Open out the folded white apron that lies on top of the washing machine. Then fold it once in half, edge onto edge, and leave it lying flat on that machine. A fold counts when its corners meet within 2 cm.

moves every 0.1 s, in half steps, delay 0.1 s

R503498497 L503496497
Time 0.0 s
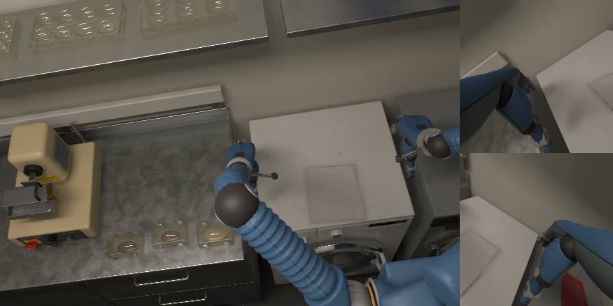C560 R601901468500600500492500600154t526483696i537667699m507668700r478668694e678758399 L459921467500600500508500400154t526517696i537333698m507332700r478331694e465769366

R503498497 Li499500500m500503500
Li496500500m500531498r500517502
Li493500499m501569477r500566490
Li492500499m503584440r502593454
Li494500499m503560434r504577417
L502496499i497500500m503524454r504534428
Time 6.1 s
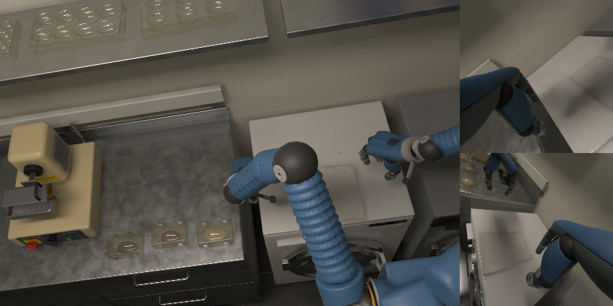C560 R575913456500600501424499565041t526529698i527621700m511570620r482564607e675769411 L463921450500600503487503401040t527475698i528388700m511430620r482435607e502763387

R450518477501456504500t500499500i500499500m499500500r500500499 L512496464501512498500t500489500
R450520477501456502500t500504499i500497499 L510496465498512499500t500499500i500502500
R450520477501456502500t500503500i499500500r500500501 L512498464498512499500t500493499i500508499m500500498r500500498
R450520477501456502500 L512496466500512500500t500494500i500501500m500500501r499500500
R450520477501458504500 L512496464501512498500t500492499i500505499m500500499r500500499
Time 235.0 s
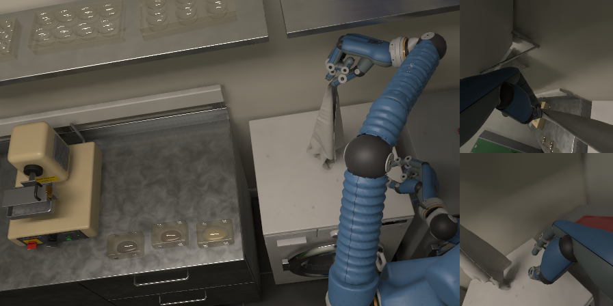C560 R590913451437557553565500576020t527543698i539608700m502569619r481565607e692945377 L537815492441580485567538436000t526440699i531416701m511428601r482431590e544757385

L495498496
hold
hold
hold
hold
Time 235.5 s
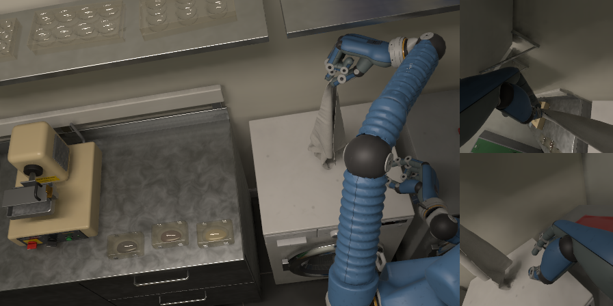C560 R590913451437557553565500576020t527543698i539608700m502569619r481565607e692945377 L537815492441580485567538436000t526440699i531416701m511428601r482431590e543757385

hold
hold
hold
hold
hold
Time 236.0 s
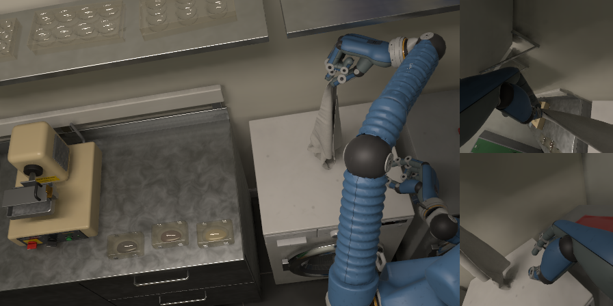C560 R590913451437557553565500576020t527543698i539608700m502569619r481565607e692945377 L537815492441580485567538436000t526440699i531416701m511428601r482431590e543757385

hold
hold
hold
hold
hold
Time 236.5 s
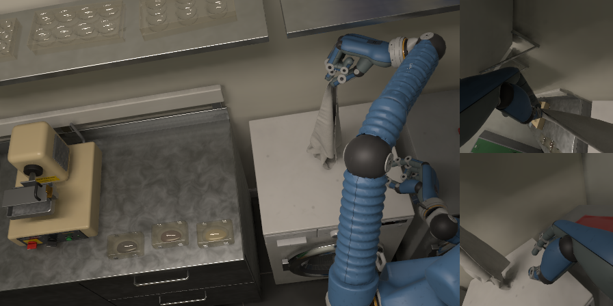C560 R590913451437557553565500576020t527543698i539608700m502569619r481565607e692945377 L537815492441580485567538436000t526440699i531416701m511428601r482431590e543757385

hold
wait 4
Re518484524
Re529472544
Re535460558
Re533460559 L499498498
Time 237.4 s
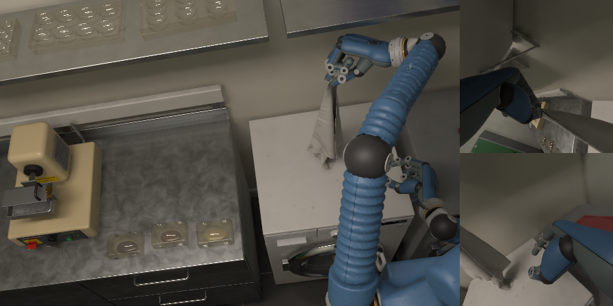C560 R590913451437557553565500576020t527543698i539608700m502569619r481565607e695941382 L537815492441580485567538436000t526440699i531416701m511428601r482431590e543757385

Re531458559
Re531456559
R490498499500500500500t500501500i497501499m501501501e513464549
R471502500501506502500t500504499i497498499m501501499r500500498
R443508502505514505500t500501500i497502500m501501501r500500499
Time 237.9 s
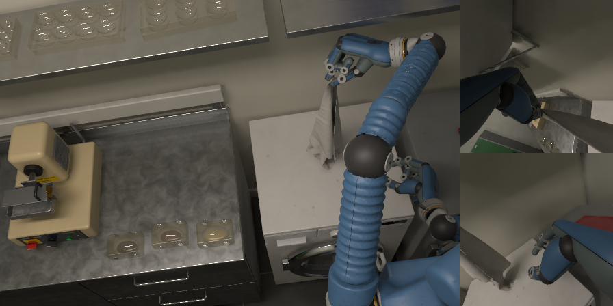C560 R589913451437556554565500576020t527544698i538608700m502570619r481565607e699934392 L537815492441580485567538436000t526440699i531416701m511428601r482431590e543757385

R415512505508524509500t500503499i498498499m500501500r500500499e381526493
R396514508510528509500t500505499i499495499m500500496r500500495e352530480
R383518508512532510500t501507498i500492498m500499495e339526475
R381518509514534510500i500494499m500499495r501500495e338512476
R379518509516534511500m500499495r501501495e342498480
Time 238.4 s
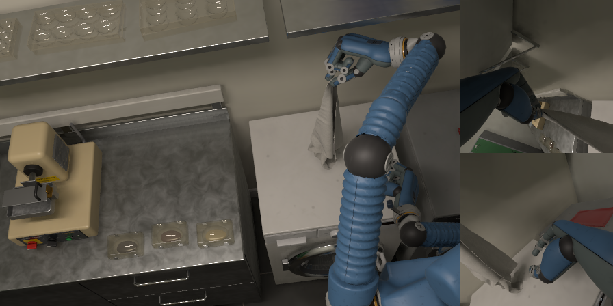C560 R573916454444549567577500564011t527550697i537605699m503569614r481565602e676938390 L537815492441580485567538436000t526440699i531416701m511428601r482431590e543757385

R387516511514530508500t500501500m500499495e354488479
R399516517512526508500m500500495r500501496e373482480
R422516525509520507500i498499500m500500495r500501496e402482486
R448516537505510505500t499492502i495508502m500502511r500498510e438484497
R470516547501504502500t499496501i495505501m500501512r500498511e473486507
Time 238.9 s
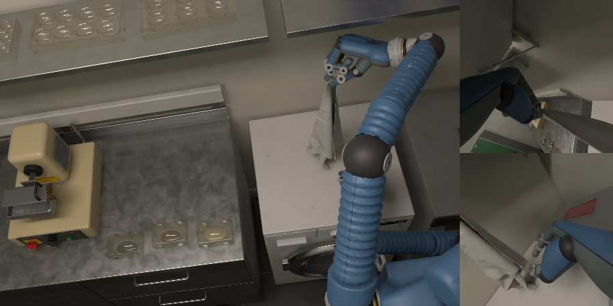C560 R551920459460538584590499543007t527552696i536601698m503569607r482567595e644936385 L536815492441580485567538436000t526440699i531416701m511428601r482431590e543757385

R485514554499498502500t499494502i497503501m500502511r500499510e494488513
R492514556t500499500i498498499e502490515
R493514552t500503500i498494499m500502501r500500498
R494512548t501507498i499490498m500501497r500500495
R497508541i499490498m500499495
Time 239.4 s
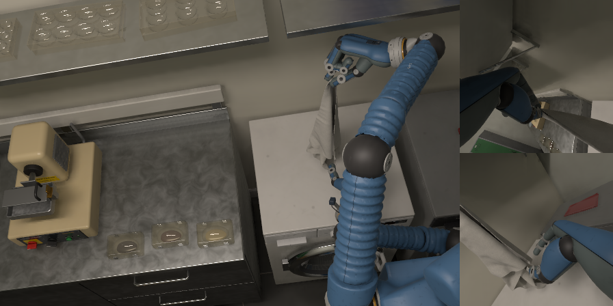C560 R545924471462537585591500541015t527548697i534610700m503568615r482565605e639933388 L536815492441580485567538436000t526440699i531416701m511428601r482431590e543757385

R498506529t500504499m500499495r500500495
R502502515m500500495r500500495
Rm500500496r500501495
Rm500501496r500501496
Rm500501497r500501496
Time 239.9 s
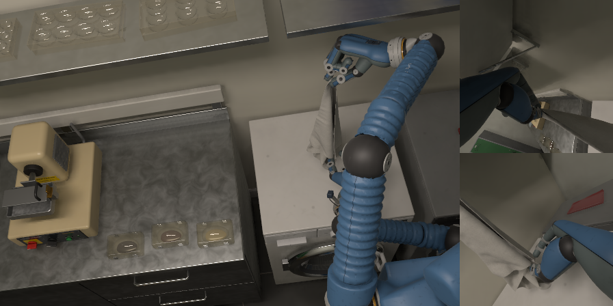C560 R544925476461537584591500542005t527553696i533602698m504567607r482565597e639932389 L536815492441580485567538436000t526440699i531416701m511428601r482431590e543757385

R502498499t500499500m500502498r500501496
Rt499491502i500503502m498501511r500499508
Rm498501511
Ri500502501m499502510r500499507
Ri499498500m500501505r500500503
